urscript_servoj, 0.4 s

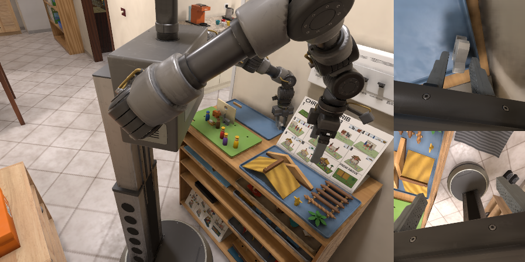R joints 133 -1 -136 98 -38 37 -165, 517 -60 410, 0 0 -100, -11 -99 0, 110. L joints 57 52 -79 44 -58 -4 10, 524 610 45, 11 4 -99, 93 35 12, 33. Torso joints 932. Base. Camera 295 -685 862, -17 79 -59, 97 24 4
servoj([2.3219, -0.0248, -2.3768, 1.7181, -0.6610, 0.6390, -2.8734]) # right
rq_move(0) # right
servoj([0.9865, 0.9001, -1.3723, 0.7611, -1.0091, -0.0707, 0.1689]) # left
rq_move(178) # left
set_torso([0.932])
set_base([0.000, 0.000, 0.0000])

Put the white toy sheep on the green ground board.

servoj([0.9833, 0.8994, -1.3723, 0.7599, -1.0057, -0.0703, 0.1680]) # left
rq_move(254) # left
set_base([0.000, 0.000, -0.0003])
